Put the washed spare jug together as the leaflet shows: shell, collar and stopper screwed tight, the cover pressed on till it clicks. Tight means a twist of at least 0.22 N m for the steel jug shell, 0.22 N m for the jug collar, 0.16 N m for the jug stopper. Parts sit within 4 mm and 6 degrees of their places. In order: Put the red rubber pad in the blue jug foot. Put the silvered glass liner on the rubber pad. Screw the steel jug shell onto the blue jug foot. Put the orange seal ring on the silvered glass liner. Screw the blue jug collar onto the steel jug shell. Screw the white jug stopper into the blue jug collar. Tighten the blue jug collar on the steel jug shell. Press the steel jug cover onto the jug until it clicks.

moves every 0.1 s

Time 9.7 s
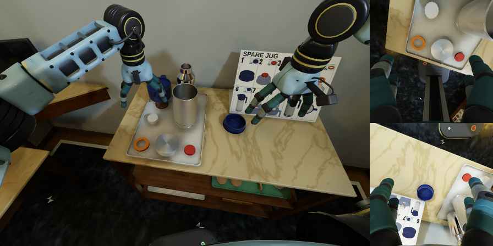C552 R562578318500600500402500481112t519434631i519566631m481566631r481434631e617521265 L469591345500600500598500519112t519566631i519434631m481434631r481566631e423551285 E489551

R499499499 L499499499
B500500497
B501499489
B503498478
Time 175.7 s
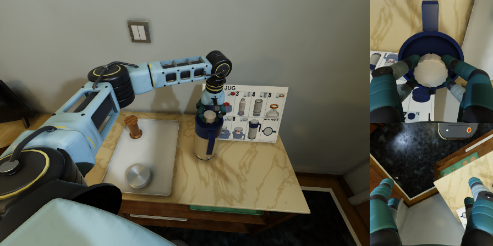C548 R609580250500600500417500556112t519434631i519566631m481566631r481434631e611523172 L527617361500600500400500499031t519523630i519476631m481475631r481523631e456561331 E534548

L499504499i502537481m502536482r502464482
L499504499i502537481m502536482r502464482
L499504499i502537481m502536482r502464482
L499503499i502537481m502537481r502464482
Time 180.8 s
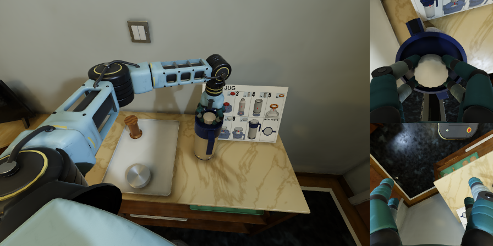C548 R609580250500600500417500556112t519434631i519566631m481566631r481434631e611523173 L527620361500600500593500464031t519523630i519476630m481476630r481524631e457560331 E534548

L498503499500546500500i503536481m503536482r503464482e500496500
L498503500500545500500i503536482m503536482r503464482
L498503500500541500500i503536481m503536482r503464482
L498503500500534500500i503536481m503536482r503464482
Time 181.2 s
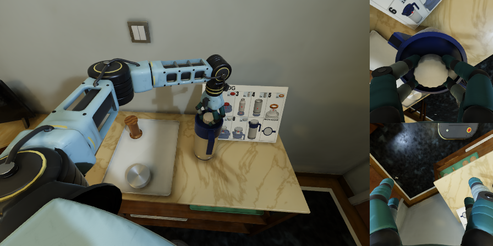C548 R609580250500600500417500556112t519434631i519566631m481566631r481434631e611523173 L527620361499600500565500424031t519523630i519476630m481476630r481523631e457559331 E534548

L498503499500524500500i503536481m503536482r503464482
L498503499500514500500i503536481m503536482r503464482
Li503536481m503536482r503464482
Li503536481m503536482r503464482
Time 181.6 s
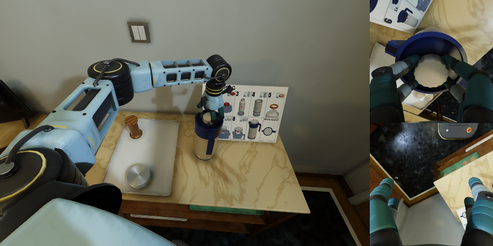C548 R609580250500600500417500556112t519434631i519566631m481566631r481434631e611523173 L527620360499600500551501414031t519523630i519476630m481476630r481523631e457559331 E534548

Li503536481m503536482r503464482
Li503536481m503536482r503464482
L498503500i503536481m503536482r503464482
L498503500500502500500i503536481m503536482r503464482
L498503499500507500500i503536481m503536482r503464482
L498504499500515500500i503536481m503536482r503464482
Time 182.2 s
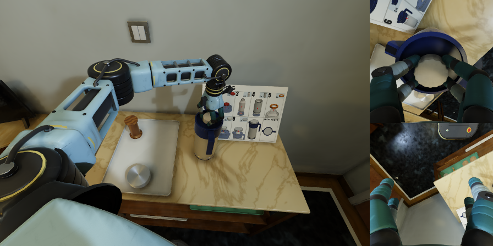C548 R609580250500600500417500556112t519434631i519566631m481566631r481434631e611523173 L527620361499600500549501413031t519523630i519476630m481476630r481523631e457559331 E534548

L498504499500525500500i503536481m503536482r503464482
L498504499500532500500i503536481m503536482r503464482
L498504499500536500500i503536481m503536482r503464482
L499504499499538500500i503536481m503536481r503464482
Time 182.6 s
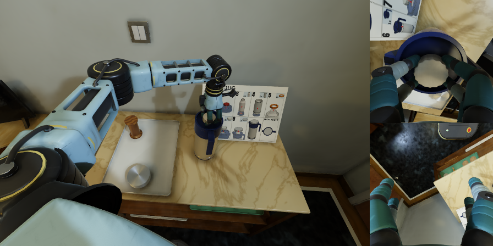C548 R609580250500600500417500556112t519434631i519566631m481566631r481434631e611523173 L527620360500600501519501402031t519523630i519476630m481476630r481523631e457559331 E534548

L499504500499539500500i503536481m503536481r503464482
L499504500500539500500i503536481m503536482r503464482
L498504500500539500500i503536481m503536482r503464482
L498504499500539500500i503536481m503536482r503464482
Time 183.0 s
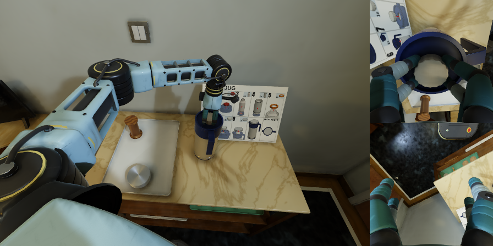C548 R609580250500600500417500556112t519434631i519566631m481566631r481434631e611523173 L527620361500600500475500403031t519523630i519476630m481476630r481524631e457559331 E534548

L498504499500539500500i503536482m503536482r503464482
L499504499500539500500i503536482m503536482r503464482
L498504500500539500500i503536481m503536482r503464482
L498504500500537500500i503536481m503536482r503464482
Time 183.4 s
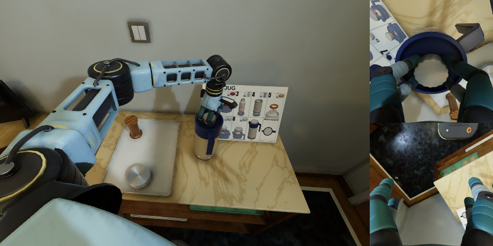C548 R609580250500600500417500556112t519434631i519566631m481566631r481434631e611523173 L527620361500600501436500423031t519523630i519476630m481476630r481524631e457559331 E534548

L498504500499532500500i503536481m503536481r503464482
L498504500499524500500i503536481m503536481r503464482
L498504500499515500500i503536482m503536482r503464482
Li503536482m503536482r503464482
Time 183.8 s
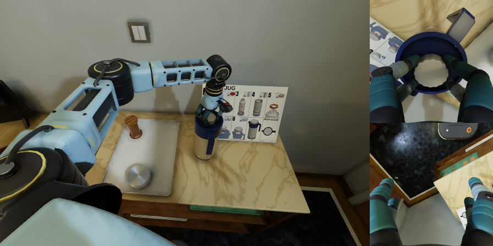C548 R609580250500600500417500556112t519434631i519566631m481566631r481434631e611523173 L527620361500600500417500445031t519523630i519476630m481476630r481524631e457559331 E534548

Li503536482m503536482r503464482
Li503536482m503536482r503464482
Li503536482m503536482r503464482
Lt499480493i502533484m502533484r502467485
Lt499491498i501516495m501516495r501484495
L498502499t500501500i500499500m500499500r500501500
Lt500502500i500497500m500497500r500503500
